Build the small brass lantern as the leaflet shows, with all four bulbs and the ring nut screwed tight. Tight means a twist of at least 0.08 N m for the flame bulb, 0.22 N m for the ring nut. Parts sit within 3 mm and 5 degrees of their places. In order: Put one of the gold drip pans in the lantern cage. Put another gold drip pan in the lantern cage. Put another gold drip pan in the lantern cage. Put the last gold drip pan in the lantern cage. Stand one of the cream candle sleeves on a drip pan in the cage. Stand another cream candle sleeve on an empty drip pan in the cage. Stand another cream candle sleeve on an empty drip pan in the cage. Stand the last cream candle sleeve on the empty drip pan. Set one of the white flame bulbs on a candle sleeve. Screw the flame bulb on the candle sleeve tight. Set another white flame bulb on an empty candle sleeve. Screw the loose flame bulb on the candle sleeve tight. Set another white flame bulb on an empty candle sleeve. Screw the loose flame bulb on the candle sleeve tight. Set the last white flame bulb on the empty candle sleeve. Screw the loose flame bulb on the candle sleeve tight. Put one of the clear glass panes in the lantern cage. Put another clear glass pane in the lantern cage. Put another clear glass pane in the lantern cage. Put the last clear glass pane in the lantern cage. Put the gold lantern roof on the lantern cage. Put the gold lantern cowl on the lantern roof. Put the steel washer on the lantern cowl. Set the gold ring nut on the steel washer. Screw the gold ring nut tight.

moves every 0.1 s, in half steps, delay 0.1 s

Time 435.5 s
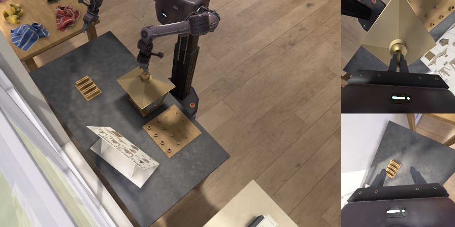C561 R388834583457588482524531592068e427774668 L486840510500600500466500406007e551731498

L506498499500538500540
L506498499500518502540
L506498499500506500540
L506498499500502500540
L504498500500500502536
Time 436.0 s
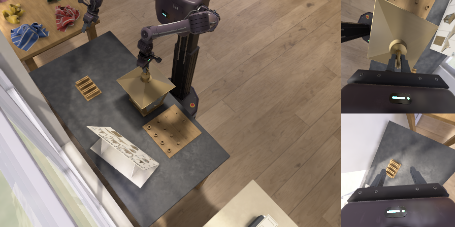C561 R388834583457588482524531592068e427774668 L486840510500600500443500418028e551730499

hold
hold
hold
L502500500500464500500
L504500500500426500500
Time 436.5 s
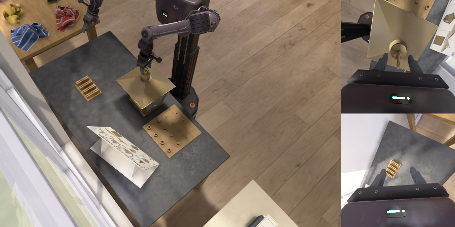C561 R388834583457588482524531592068e427774668 L486840510500600500447500415057e551731498

L504500500500406500500
L504498500500396500500
L504498500500390500500e502524484
L502500502500390500500
L502500502500390500500
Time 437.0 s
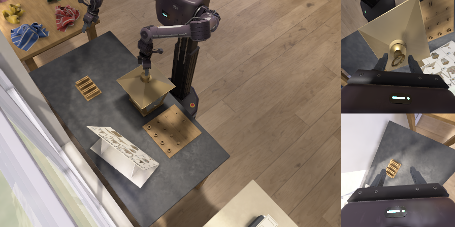C561 R389834582457588482524531592068e427774668 L486840510500600500539500408057e552738493

L502498500500390500500e500522484
L504498500500390500500
L504500500500390500500
L504500500500390500500e499522490
L502498500500390500500
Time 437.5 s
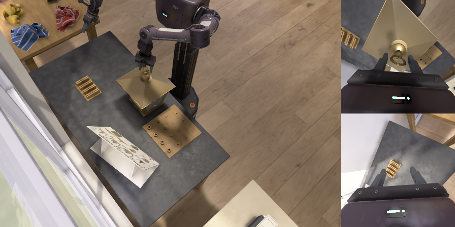C561 R388834583457588482524531592068e427774668 L486840510500600500599500490057e553744489

L502498500500390500500
L504500500500394500460e496502500
L504500498500414500460
L504498500500438500460e498500500
L504498500500462500460
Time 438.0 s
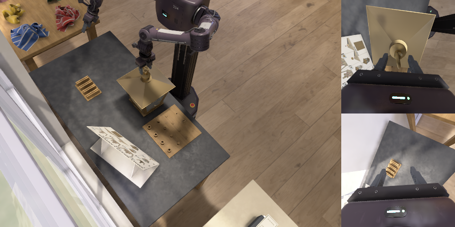C561 R388834583457588482524531592068e427774668 L486840510500600500567500574047e553746487

L502498500500488500460
L502500500500528500500
L504500500500566500500
L504498500500592502500e497480512
L504498500500606502500
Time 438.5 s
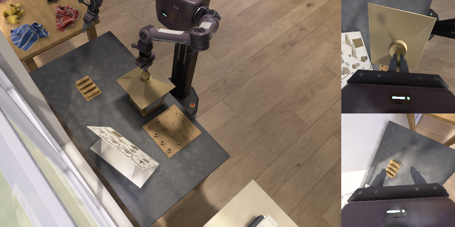C561 R388834583457588482524531592068e427774668 L486840510500600500582500557007e553744489

L504498500500610500500
L504498500500612500500e494476516
L504498500500612502500
L504498500500610502500
L504498500500610500500e492476517
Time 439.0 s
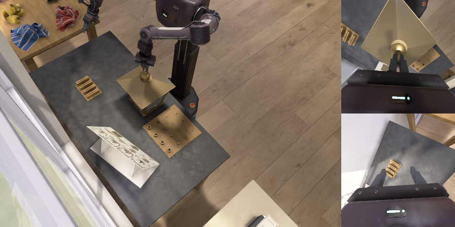C561 R388834583457588482524531592068e427774668 L486840510500600500590500456007e552738492

L504500500500610500500
L504500500500610502500
L504500500500610502500e494474523
L504500500500610500500
L504500500500606502500e497496506
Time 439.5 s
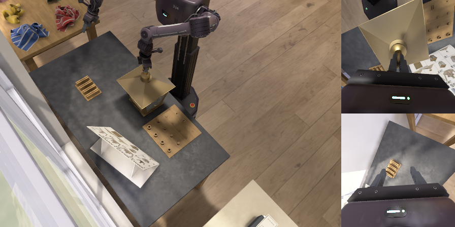C561 R388834583457588482524531592068e427774668 L486840510500600500505500400007e551730499

L504498500500588502500
L504498500500564500540
L504498500500538500540e496502500
L504498500500512502540e501514486
L504498500500470500540
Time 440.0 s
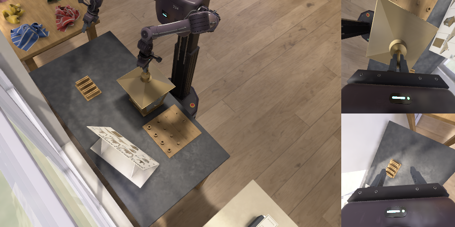C561 R388834583457588482524531592068e427774668 L486840510500600500445500416007e551731498

L504498500500432500540
L504500500500408502540
L504500500500394502526
L504500500500390500500
L502498500500390500500
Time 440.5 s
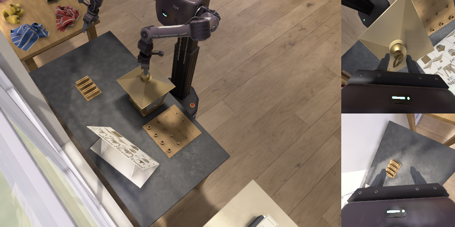C561 R389834583457588482524531592068e427774668 L486840510500600500519500402055e552738492

L502498502500390500500
L502500502500390500500e497522488
L504500500500390500500e497514494
L504498500500390500500e499512494
L504498500500390500500
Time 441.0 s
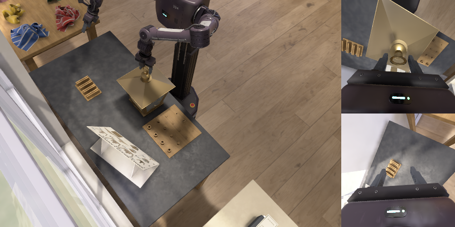C561 R388834583457588482524531592068e427774668 L486840510500600500595500469057e553743489

L504500500500390500500e497520492
L502500500500390500500
L502498500500394500460e496512496
L502500498500414500460
L504500500500436500460e496498502
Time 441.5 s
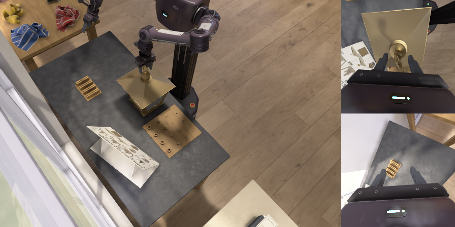C561 R388834582457588482524531592068e427774668 L486840510500600500576500565057e553748487

L504498500500462502460e499486506
L504498500500482502465
Le496496504
hold
L502500500500500500500
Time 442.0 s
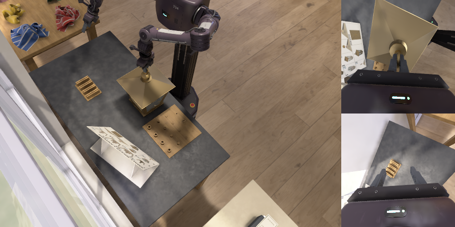C561 R389834583457588482524531592068e427774668 L486840510500600500556500583007e553745488

hold
hold
hold
L502500500500536500500
L502500500500574500500
L504500500500594500500e495478514
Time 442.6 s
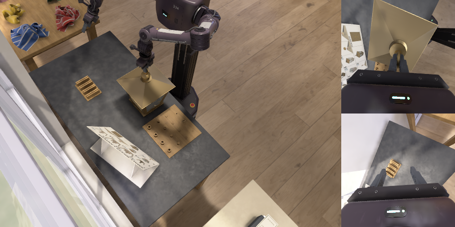C561 R389834583457588482524531592068e427774668 L486840510500600500571500571007e553744488

L504500500500606500500
L504500500500610500500
L504500500500610502500e494476518
L504500500500610502500
L504500500498610502500
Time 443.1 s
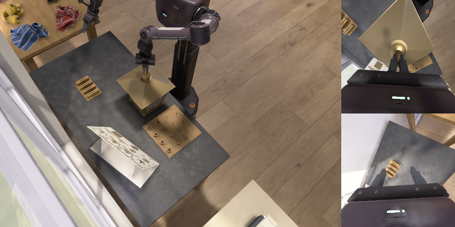C561 R388834583457588482524531592068e427774668 L486840510500600500597500476007e552737493

L504500500500610502500
L504500500500612502500e492474521
L504500500500610502500
L506500501500610502500
L506500501500610502500e497494506
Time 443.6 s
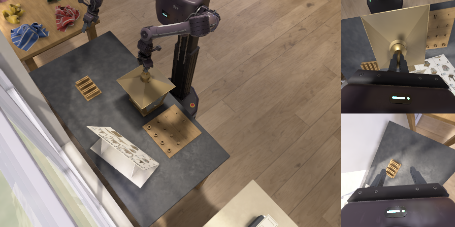C561 R388834583457588482524531592068e427774668 L486840510500600500526500403007e551730498

L506500501500606502500e498506496
L506500501500586502500e499510494
L506500501500564502540
L506500499500538502540
L506500501500512502540
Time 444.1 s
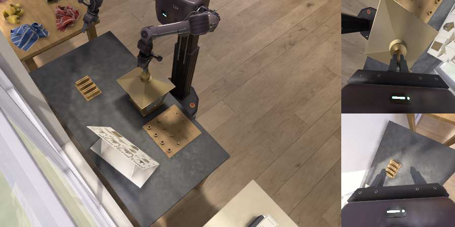C561 R388834583457588482524531592068e427774668 L486840510500600500448500415007e551730498

L506500501500472502540
L504498498500432502540
L502498498500406500531
L502500500502394500500
L502500502500390502500e500524484
